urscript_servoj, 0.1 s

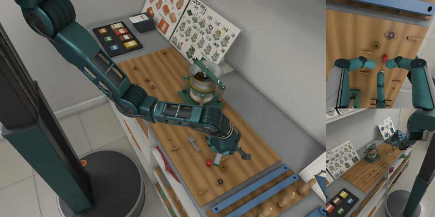R joints 44 35 70 20 -70 150, 500 -352 92, 0 1 -100, -97 25 1, 26, tips 0 -21 136, 18 11 137, -19 11 136. Torso joints 716. Base. Camera 147 -682 864, 24 61 -76, 93 -36 0
servoj([0.7612, 0.6100, 1.2168, 0.3432, -1.2217, 2.6140])
rq_move(210)
set_thumb([0.000, -0.021, 0.136])
set_index([0.018, 0.011, 0.137])
set_middle([-0.019, 0.011, 0.136])
set_torso([0.716])
set_base([0.000, 0.000, 0.0000])

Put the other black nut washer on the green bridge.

servoj([0.8266, 0.6860, 0.9962, 0.3498, -1.0669, 2.5865])
set_base([0.000, 0.000, -0.0002])
